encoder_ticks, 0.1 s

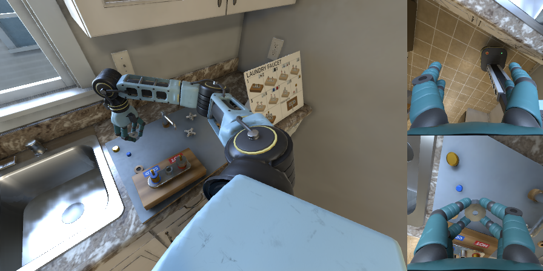R joints 66 53 -60 87 -106 98 -59, 528 -323 110, 2 -1 -100, -4 -100 1, 13, tips 19 -14 130, 19 15 130, -19 16 130, -19 -15 130. L joints 4 120 21 117 -52 97 -56, 350 321 330, 0 0 -100, 0 -100 0, 112, tips 19 66 131, 19 -66 131, -19 -66 131, -19 66 131. Torso joints 777. Base. Head -63 47. Camera 90 -71 562, 31 -61 -73, -89 -45 0
2803,2654,1361,3033,847,3167,1374,13,19,-14,130,19,15,130,-19,16,130,-19,-15,130,2099,3410,2287,3377,1460,3149,1407,112,19,66,131,19,-66,131,-19,-66,131,-19,66,131,777,0,0,2048,1332,2583

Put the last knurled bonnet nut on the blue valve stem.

2803,2743,1379,3273,934,3220,1137,0,18,-3,126,19,-2,123,-19,-2,123,-19,1,123,2098,3411,2287,3377,1459,3148,1407,112,19,66,131,19,-66,131,-19,-66,131,-19,66,131,777,0,0,2048,1333,2583
